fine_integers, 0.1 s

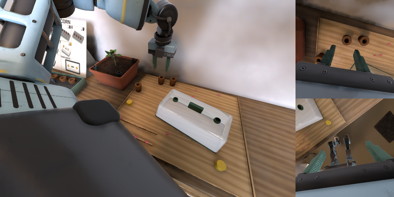R 339 -137 271, 0 0 -100, 0 -100 0, 110. L 567 345 120, 9 4 -99, 39 -92 0, 50. Base. Head 46 48. Camera 196 56 403, 47 48 -74, 72 -70 0
33905,-13693,27134,31409,-9,20,11000,56742,34518,12019,-30556,-6183,-1558,4968,0,0,0,7984,8311

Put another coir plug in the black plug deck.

33903,-13658,27096,31411,-9,5,11000,58016,34602,9576,-30557,-5974,-1660,4968,-4,7,-1,7984,8308
